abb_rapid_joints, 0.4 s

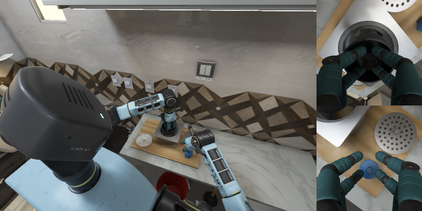R joints 24 40 -35 116 -134 80 -87, 484 -136 955, 35 31 -88, 67 -74 0, 19, tips 19 -18 131, 19 18 131, -19 18 131, -19 -18 131. L joints 66 3 -63 63 57 -100 99, 539 6 984, 0 0 -100, -67 -74 0, 6, tips 19 11 131, 19 -12 130, -19 -13 130, -19 13 130. Torso joints 780. Base. Camera 8 -220 1660, 66 36 -66, 44 -89 -5
T_ROB_R: MoveAbsJ [23.8,39.9,-35.0,116.3,-133.5,79.6,-86.8], vmax, fine, tool0;
T_ROB_R: g_MoveTo 19.3;
T_ROB_R: Set_thumb [18.6,-17.6,131.2];
T_ROB_R: Set_index [18.6,17.9,131.2];
T_ROB_R: Set_middle [-18.6,17.9,131.2];
T_ROB_R: Set_ring [-18.6,-17.8,131.2];
T_ROB_L: MoveAbsJ [66.5,3.3,-63.2,62.8,57.1,-99.6,99.1], vmax, fine, tool0;
T_ROB_L: g_MoveTo 6.4;
T_ROB_L: Set_thumb [18.9,10.7,130.6];
T_ROB_L: Set_index [18.6,-11.9,130.0];
T_ROB_L: Set_middle [-18.6,-12.8,130.0];
T_ROB_L: Set_ring [-18.6,12.5,130.1];
Set_torso [779.9];
Set_base [0.0,0.0,0.0];

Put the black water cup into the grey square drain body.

T_ROB_R: Set_thumb [18.6,-17.8,131.3];
T_ROB_R: Set_index [18.6,17.7,131.5];
T_ROB_R: Set_middle [-18.6,17.7,131.5];
T_ROB_R: Set_ring [-18.6,-17.7,131.5];
T_ROB_L: MoveAbsJ [65.7,2.9,-63.7,61.4,56.4,-98.1,98.3], vmax, fine, tool0;
T_ROB_L: g_MoveTo 0.0;
T_ROB_L: Set_thumb [18.7,4.6,127.7];
T_ROB_L: Set_index [18.6,-1.0,125.0];
T_ROB_L: Set_middle [-18.6,-1.4,125.2];
T_ROB_L: Set_ring [-18.6,1.2,125.1];
Set_base [-0.1,0.2,0.0];
